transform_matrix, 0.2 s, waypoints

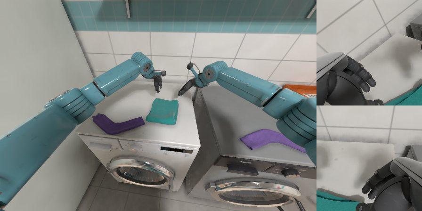R 711 -39 93, -6 62 -79, 94 -23 -25, 19, tips 15 30 124, 21 64 125, 4 64 125. L 728 89 101, 6 -17 -98, -100 6 -7, 26, tips 15 -26 124, 21 -67 125, 4 -67 125. Base. Head 9 40. Camera 192 12 428, 76 11 -65, 15 -99 0
right matrix: 0.334 0.941 -0.058 0.711 0.754 -0.230 0.616 -0.039 0.566 -0.250 -0.786 0.093; gripper: 0.019; thumb: 0.015 0.030 0.124; index: 0.021 0.064 0.125; middle: 0.004 0.064 0.125
left matrix: -0.069 -0.996 0.062 0.728 -0.983 0.057 -0.174 0.089 0.169 -0.073 -0.983 0.101; gripper: 0.026; thumb: 0.015 -0.026 0.124; index: 0.021 -0.067 0.125; middle: 0.004 -0.067 0.125
base: 0.000 0.000 0.000
head: 0.149 0.701

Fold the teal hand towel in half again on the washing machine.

right matrix: 0.195 0.976 -0.098 0.700 0.866 -0.124 0.485 -0.032 0.461 -0.180 -0.869 0.101; gripper: 0.087; thumb: 0.015 -0.006 0.125; index: 0.021 0.100 0.125; middle: 0.004 0.100 0.125
left matrix: -0.119 -0.984 0.132 0.700 -0.977 0.093 -0.191 0.139 0.176 -0.152 -0.973 0.128; gripper: 0.045; thumb: 0.015 -0.016 0.124; index: 0.021 -0.077 0.125; middle: 0.004 -0.077 0.125
head: 0.135 0.701
